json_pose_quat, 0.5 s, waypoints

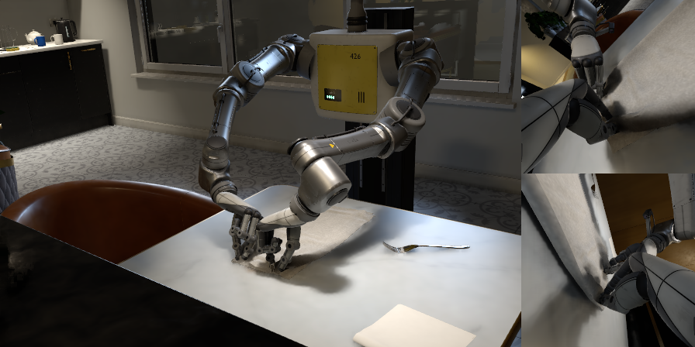R 829 137 18, 60 28 -75, -13 96 25, 0, tips 17 44 134, 18 59 135, 7 49 68, -11 47 60. L 821 232 16, 16 -3 -99, -7 100 -4, 0, tips 17 -41 133, 18 -62 135, 7 -47 73, -11 -45 66. Camera 1631 878 588, -72 -61 -33, -62 78 -6
{"right": {"position": [0.829, 0.137, 0.018], "rotation": [0.326, -0.021, 0.935, 0.141], "gripper": 0.000, "thumb": [0.017, 0.044, 0.134], "index": [0.018, 0.059, 0.135], "middle": [0.007, 0.049, 0.068], "ring": [-0.011, 0.047, 0.060]}, "left": {"position": [0.821, 0.232, 0.016], "rotation": [0.081, -0.037, 0.996, -0.017], "gripper": 0.000, "thumb": [0.017, -0.041, 0.133], "index": [0.018, -0.062, 0.135], "middle": [0.007, -0.047, 0.073], "ring": [-0.011, -0.045, 0.066]}}

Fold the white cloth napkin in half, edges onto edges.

{"right": {"position": [0.829, 0.138, 0.018], "thumb": [0.018, 0.052, 0.131], "index": [0.019, 0.051, 0.132], "middle": [0.007, 0.048, 0.068]}, "left": {"position": [0.820, 0.241, 0.014], "rotation": [0.081, -0.038, 0.996, -0.017], "gripper": 0.034, "thumb": [0.012, -0.013, 0.133], "index": [0.016, -0.080, 0.135], "middle": [0.006, -0.047, 0.080], "ring": [-0.011, -0.043, 0.071]}}
